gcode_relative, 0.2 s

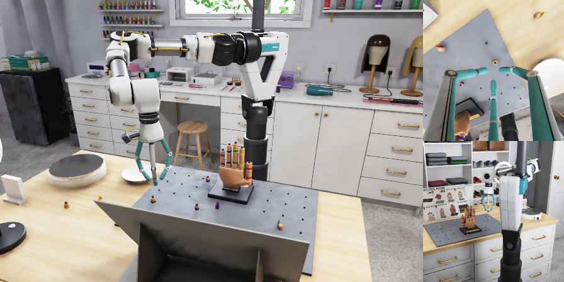R 312 -599 96, 0 1 -100, -97 25 1, 31, tips 0 -22 199, 19 11 199, -19 11 199. Base. Camera 1187 -799 611, -83 39 -40, 42 91 -1

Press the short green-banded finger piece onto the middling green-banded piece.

G91 G1 X-0.8 Y-3.8 Z-20.3 A0.0 B0.0 C0.0 S31.1
